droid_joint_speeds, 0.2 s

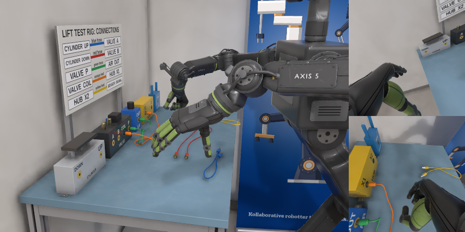R joints 76 61 -82 104 -121 102 -4, 485 -397 87, 49 1 -87, -54 -78 -31, 10, tips 18 30 106, 17 65 108, 6 44 74, -10 40 66, -22 39 60. L joints 15 101 -15 125 78 -42 45, 434 340 204, 13 -21 -97, -99 0 -14, 96, tips 15 12 123, 21 -106 124, 4 -106 125, -13 -107 122, -28 -104 102. Torso joints 446. Base. Camera 449 1017 487, 1 -96 -29, -100 -1 0

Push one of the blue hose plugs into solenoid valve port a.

[0.16, -0.45, -0.28, 0.22, 0.40, 0.56, 1.30, 0.90, 0.000, 0.000, 0.000, 0.000, 0.000, 0.000, 0.000, 0.000, 0.000, 0.000, 0.000, 0.000, 0.000, 0.000, 0.000, 0.00, 0.00, -0.02, 0.00, -0.02, 0.01, 0.01, 0.00, 0.000, 0.000, 0.000, 0.000, 0.000, 0.000, 0.000, 0.000, 0.000, 0.000, 0.000, 0.000, 0.000, 0.000, 0.000, 0.005, 0.000, 0.000, 0.00]
